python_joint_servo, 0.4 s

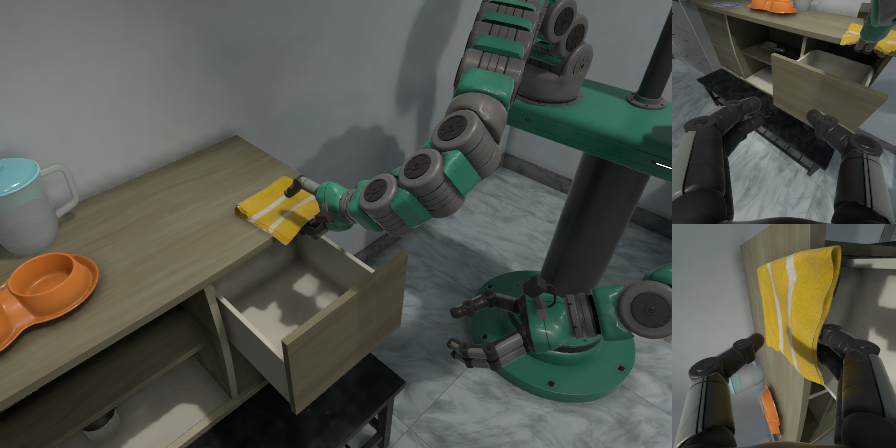R joints 12 26 -18 8 -53 31 -62, 799 -352 832, 7 -90 -44, -4 44 -90, 44, tips 0 -31 145, 12 30 147, -12 30 147. L joints 33 21 -24 18 119 20 -43, 831 42 826, 50 -77 -39, -84 -54 -1, 50, tips 0 34 146, 12 -33 146, -12 -33 147. Camera 1279 233 1407, -55 -55 -64, -70 72 -2
right.servo_j([0.205, 0.457, -0.312, 0.143, -0.917, 0.542, -1.086])
right.gripper.move(0.044)
right.move_thumb(0.000, -0.031, 0.145)
right.move_index(0.012, 0.030, 0.147)
right.move_middle(-0.012, 0.030, 0.147)
left.servo_j([0.575, 0.358, -0.412, 0.313, 2.072, 0.350, -0.755])
left.gripper.move(0.050)
left.move_thumb(0.000, 0.034, 0.146)
left.move_index(0.012, -0.033, 0.146)
left.move_middle(-0.012, -0.033, 0.147)

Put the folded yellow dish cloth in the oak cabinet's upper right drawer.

right.servo_j([0.204, 0.461, -0.313, 0.142, -0.920, 0.543, -1.079])
right.gripper.move(0.028)
right.move_thumb(0.000, -0.023, 0.145)
right.move_index(0.012, 0.021, 0.147)
right.move_middle(-0.012, 0.021, 0.147)
left.move_thumb(0.000, 0.034, 0.145)
